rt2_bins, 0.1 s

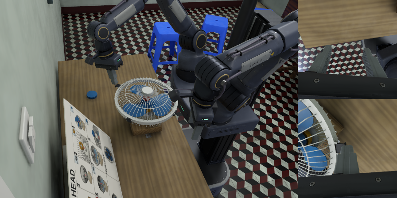R 489 -16 973, -22 22 -95, 68 -67 -31, 0. L 302 361 1071, 0 0 -100, -24 -97 0, 55. Base. Camera 623 794 1678, -25 -67 -70, -96 27 9

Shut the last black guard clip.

0 128 128 127 128 128 128 252 128 128 128 128 128 128 127 128 128 128
